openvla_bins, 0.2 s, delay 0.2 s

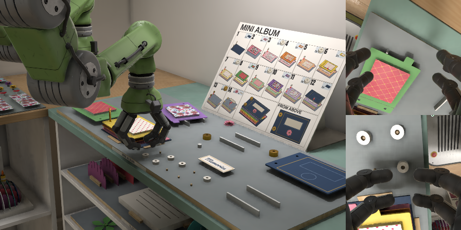R -73 75 1162, -1 95 32, -89 14 -44, 23, tips 18 -20 131, 18 20 131, -18 19 130, -18 -19 130. L -271 -97 1497, -1 95 32, 45 -28 85, 85, tips 18 51 147, 18 -51 147, -18 -51 147, -18 51 147. Base. Camera 1277, 1 -95 -32

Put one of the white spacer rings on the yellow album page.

128 131 129 128 128 128 47 128 128 128 128 128 128 128 128 128 128 128 128 128 128 128 128 128 128 173 128 128 128 128 128 128 128 128 128 128 128 128 128 128 128
